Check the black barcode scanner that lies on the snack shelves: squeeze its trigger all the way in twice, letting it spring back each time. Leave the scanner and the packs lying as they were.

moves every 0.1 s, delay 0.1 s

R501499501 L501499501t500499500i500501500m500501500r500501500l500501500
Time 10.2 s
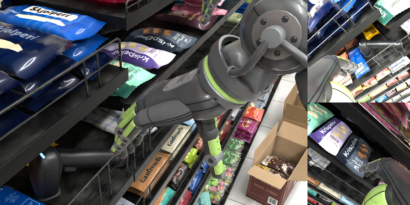C533 R542569432500600500412500548096t515488623i521606624m504606625r487607622l472604602e609547477 L507574334500600500588500453096t515512623i521394624m504394625r487393622l472396602e575570282

L499502503497502504500t500496501i500505501m500505500r500505500l500503502
L497507507493505509500i500506501
L495510509490507512500t500494501i500505501m500505500r500505500
L494511509489507513500t500496501i500502500m500500501r500504500l500503502
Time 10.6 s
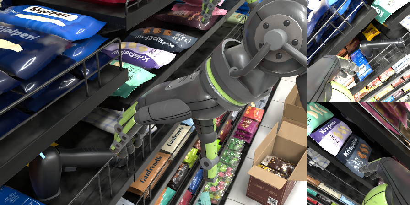C533 R542568432500600500412500548096t515488623i521606624m504606625r487607622l472604602e609547477 L506577335491599493586504449095t515509624i521400625m504398625r488398622l472398604e575571281

L494512509489507513500t500490502i500504501m500502500
L495512509490507513500t500499500i500501500m500501500
L495512509490508513500t500493501i500504501m500503500
L494512509489508513500t500487501i500506501m500504500
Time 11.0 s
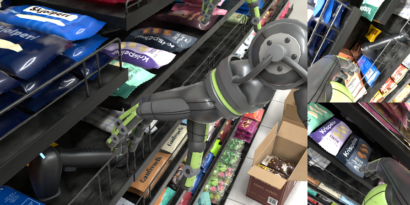C533 R542568432500600500412500548096t515488623i521606624m504606625r487607622l472604602e609547477 L502582338470593479578511438086t515502625i521403626m504400625r488401622l472401605e574574279

L494513509490507513500t500502500i500499500m500500499
L494513509490507513500t500507499m500500499
L494512509489507513500i500495499m500499500
L493512509489507513500
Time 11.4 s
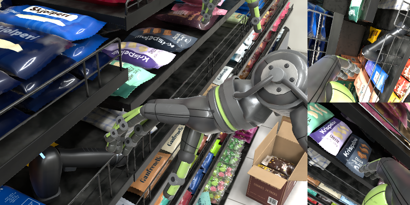C533 R542568432500600500412500547096t515488623i521606624m504606625r487607622l472604602e609547477 L498588341450581469568515428085t515502625i521403626m504401625r488401622l472401605e573579277

L493513509490507513500e497511496
L492513509490508513500
L491513510490508513500
L490512511490507512500
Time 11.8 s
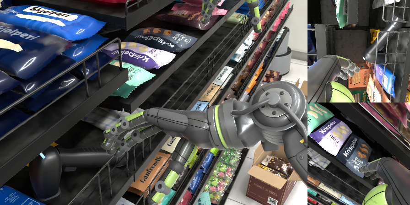C533 R542568432500600500412500548096t515488623i521606624m504606625r487607622l472604602e609547477 L493593344432564464556515419088t515505625i521402626m504402625r488401622l472401605e571584275

L488511512489507512500
L486511513489507513500
L481509515489507513500
L476507518489507512500
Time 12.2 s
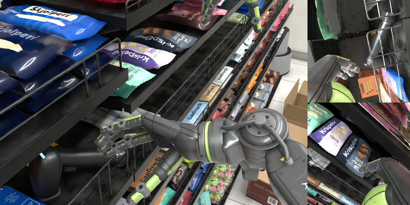C533 R542568432500600500412500548096t515488623i521606624m504606625r487607622l472604602e609547477 L487598349418543463545510411088t515505625i521402626m504402625r488401622l472401605e566588275

L472505519491506510500e469511510
L470502518494504507500e478492512
L470499517496504506500e487474516
L471499519498504504500e487474516
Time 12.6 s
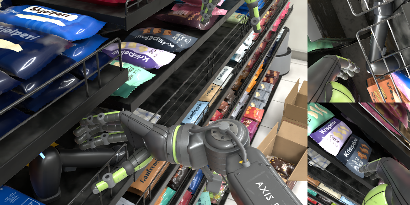C533 R542569432500600500412500548096t515488623i521606624m504606625r487607622l472604602e609547477 L473600357410528466536504407088t515505625i521402626m504402625r488401622l472401605e554590280

L474499518500504503500e484484517
L482499512
hold
hold
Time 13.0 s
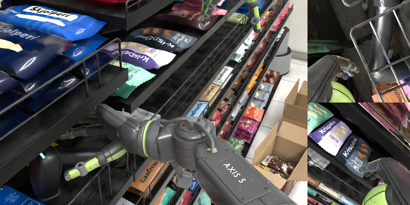C533 R542569432500600500412500548096t515488623i521606624m504606625r487607622l472604602e609547477 L463600364408524470532504405088t515505625i521402626m504402625r488401622l472401605e548581287

L502498500501500500500
hold
hold
L494500506505499497500
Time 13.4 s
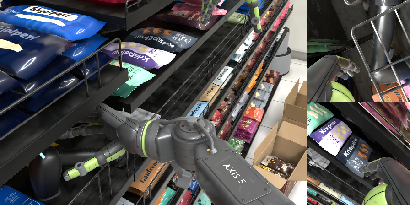C533 R542568432500600500412500548096t515488623i521606624m504606625r487607622l472604602e609547477 L463600363408524470532505405088t515505625i521402626m504402625r488401622l472401605e548581287

L486503512511498492500
L485506515513498489500
L488507514514497489500
L491506511514497489500
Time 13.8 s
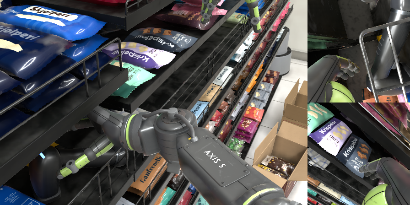C533 R542569432500600500412500548096t515488623i521606624m504606625r487607622l472604602e609547477 L458603369413540473536516408088t515505625i521402626m504402625r488401622l472401605e544577292

L494506509513497488500
L497507508513497488500
L499507508513497488500
L500509510513498488500
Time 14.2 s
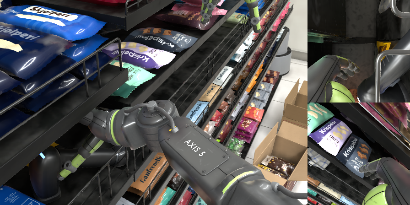C533 R542569432500600500412500548096t515488623i521606624m504606625r487607622l472604602e609547477 L455607373423561479545527414088t515505625i521402626m504402625r488401622l472401605e541574296

L501510511512498487500
L502514510510500486500
L502519509508502485500
L503521506505504484500
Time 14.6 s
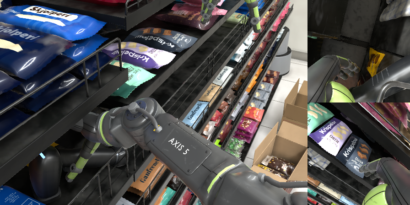C533 R542569432500600500412500548096t515488623i521606624m504606625r487607622l472604602e609547477 L456614378438578489552530420088t515505625i521402626m504402625r488401622l472401605e539573299

L505520504502506484500e496500504
L507514502501507487500
L508509500500505490500
L507505499499503492500
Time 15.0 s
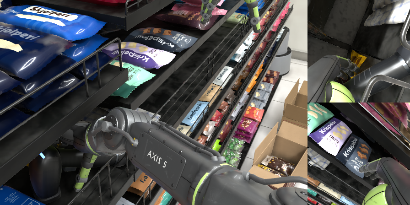C533 R542569432500600500412500548096t515488623i521606624m504606625r487607622l472604602e609547477 L458623380456590496551521416088t515505625i521402626m504402625r488401622l472401605e537574301

L506503499499503494500
L506502499499502496500
L505501499499501497500
L503500500
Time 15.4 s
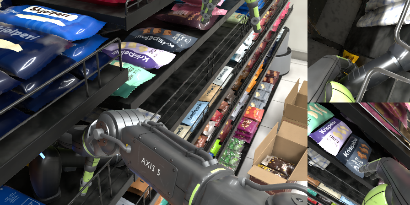C533 R542569432500600500412500548096t515488623i521606624m504606625r487607622l472604602e609547477 L461625379464593496549515414088t515505625i521402626m504402625r488401622l472401605e536575300

hold
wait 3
L502498501
L503497501
hold
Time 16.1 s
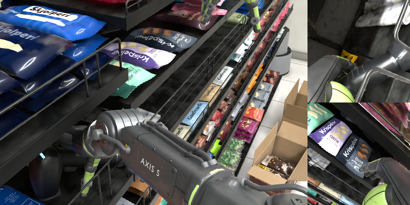C533 R542569432500600500412500548096t515488623i521606624m504606625r487607622l472604602e609547477 L461625379465594496549515414088t515505625i521402626m504402625r488401622l472401605e536575300

hold
hold
L501500502
L501501504
hold
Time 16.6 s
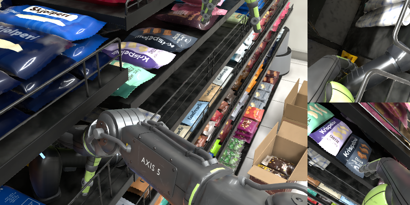C533 R542569432500600500412500548096t515488623i521606624m504606625r487607622l472604602e609547477 L461625379465594496549515414088t515505625i521402626m504402625r488401622l472401605e536575301

L501499502
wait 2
Lt504494500i500503500m500508500
Lt503484501i500514502m500514500
Lt502469501i501515502m499512501
